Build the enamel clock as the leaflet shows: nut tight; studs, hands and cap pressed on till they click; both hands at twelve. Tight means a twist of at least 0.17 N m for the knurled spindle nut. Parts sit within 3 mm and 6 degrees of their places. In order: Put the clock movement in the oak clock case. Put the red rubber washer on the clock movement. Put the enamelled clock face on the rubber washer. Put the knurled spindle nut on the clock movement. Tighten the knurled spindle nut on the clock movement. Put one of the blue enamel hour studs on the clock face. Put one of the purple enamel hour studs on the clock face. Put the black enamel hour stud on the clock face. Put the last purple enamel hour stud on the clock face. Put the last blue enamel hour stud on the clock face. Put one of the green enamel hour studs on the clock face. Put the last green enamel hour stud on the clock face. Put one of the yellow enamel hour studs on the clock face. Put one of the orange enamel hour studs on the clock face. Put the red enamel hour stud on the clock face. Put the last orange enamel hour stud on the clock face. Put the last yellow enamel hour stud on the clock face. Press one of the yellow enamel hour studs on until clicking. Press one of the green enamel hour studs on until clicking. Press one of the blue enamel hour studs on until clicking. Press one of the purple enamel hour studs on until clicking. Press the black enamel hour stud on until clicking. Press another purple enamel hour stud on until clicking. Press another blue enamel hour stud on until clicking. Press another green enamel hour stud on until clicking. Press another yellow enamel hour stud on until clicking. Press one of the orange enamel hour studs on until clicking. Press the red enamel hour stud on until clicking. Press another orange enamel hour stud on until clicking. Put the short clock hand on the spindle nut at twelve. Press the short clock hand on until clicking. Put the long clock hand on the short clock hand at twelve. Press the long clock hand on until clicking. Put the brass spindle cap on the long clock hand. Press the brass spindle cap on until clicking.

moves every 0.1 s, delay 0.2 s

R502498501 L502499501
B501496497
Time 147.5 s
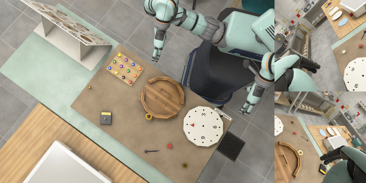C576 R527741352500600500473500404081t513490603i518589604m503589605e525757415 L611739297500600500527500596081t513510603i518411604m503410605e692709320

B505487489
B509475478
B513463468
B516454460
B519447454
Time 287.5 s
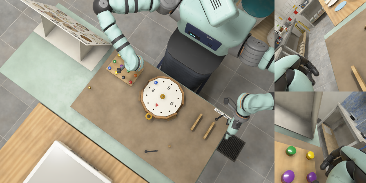C576 R491814370500600501472500596015t514520591i514558591m506536562e466747406 L608787272500600500527500596024t514486590i513435592m505464562e688732306

R501506502
hold
hold
hold
Rt501504500i501495500
hold
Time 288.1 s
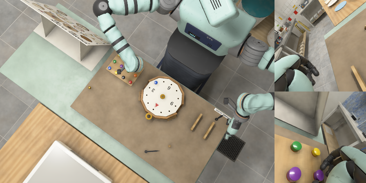C576 R491818370500600500471500596014t514520591i514558591m506536562e466749406 L608787272500600500527500596024t514486590i513435592m505464562e688732306

hold
Rt500503500i500495501
hold
Rt500501500i500499500
Rt500502498i501497498
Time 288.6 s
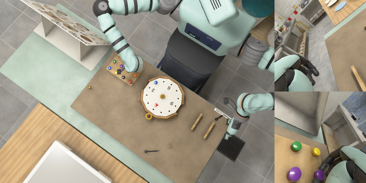C576 R491818370500600500471500596007t515524591i515552592m506536562e466749406 L608787272500600500527500596024t514486590i513435592m505464562e688732306

Rt500506496i501494496m500500498
Rt501509495i502491495m500500497
R500499501
Rt501510496i502489495m500500497
R500492501m500500497
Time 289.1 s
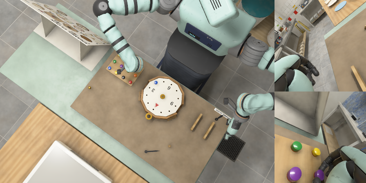C576 R491818370500600500471500596006t515525590i515551591m506536560e466749406 L608787272500600500527500596024t514486590i513435592m505464562e688732306

R501480500
R509474494m500500497
R524476484
R535483476
R541492472m500501498
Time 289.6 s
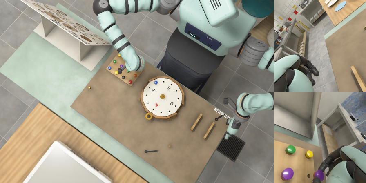C576 R494810368500600500471500596006t515525590i515551592m506536556e466745405 L608787272500600500527500596024t514486590i513435592m505464562e688732306

R544498471
R546500471e522518453
R546500472
R545500473
R544500474
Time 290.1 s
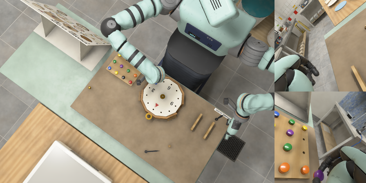C576 R517807352500600501471499596006t515525590i515551592m506537553e475749382 L608787272501600500527500596024t514486590i513435592m505464562e688732306

R543501473
R535503477
R523505485
R512505493
hold
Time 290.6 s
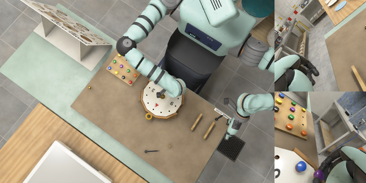C576 R539809337500600501471499596006t515525590i515551592m506537553e494754361 L608787272500600500527500596024t514486590i513435592m505464562e688732306

hold
hold
hold
R500500502
R500500503
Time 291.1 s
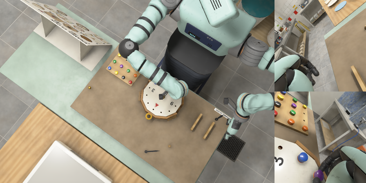C576 R540810337500600501471500596006t515525590i515551592m506537553e495755360 L608787272500600500527500596024t514486590i513435592m505464562e688732306

R499500502
hold
hold
R501499502
hold
R500499503
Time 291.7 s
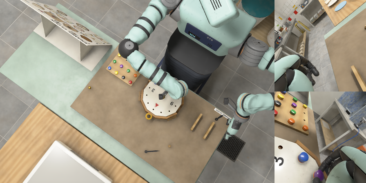C576 R540810337500600500471500596006t515525590i515551592m506537553e495755360 L608787272500600500527500596024t514486590i513435592m505464562e688732306

R498499503
hold
R499499501
R500500501
hold
